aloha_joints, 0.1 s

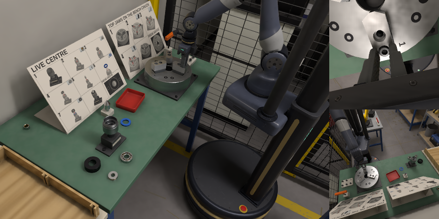R joints -29 32 101 0 47 12, 405 192 135, 0 0 -100, 29 -96 0, 18. Torso joints 529. Base. Camera -291 1123 863, 47 -57 -67, -70 -71 11
[-0.503, 0.558, 1.756, 0.006, 0.828, 0.207, 0.16, 0.529, 0.000, 0.000, 0.000]

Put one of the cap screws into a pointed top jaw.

[-0.503, 0.560, 1.756, 0.005, 0.827, 0.208, 0.26, 0.529, 0.000, 0.000, 0.000]
